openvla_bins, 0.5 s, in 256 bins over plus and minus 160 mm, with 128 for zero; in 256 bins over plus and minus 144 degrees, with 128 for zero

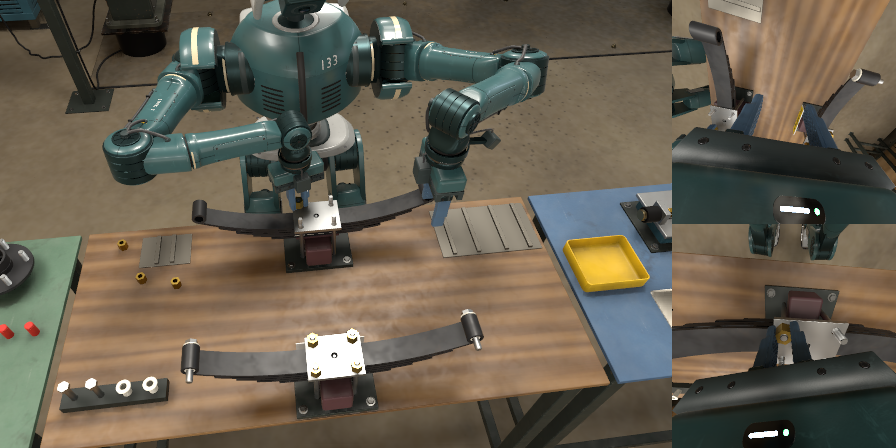R -85 -49 1157, -1 64 77, 91 -31 27, 18. L 176 -32 927, -1 64 77, 14 76 -63, 57. Base. Camera 1004, 1 -64 -77

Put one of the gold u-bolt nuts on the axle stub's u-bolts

128 128 128 128 162 170 0 128 128 128 128 128 128 132 128 128 128
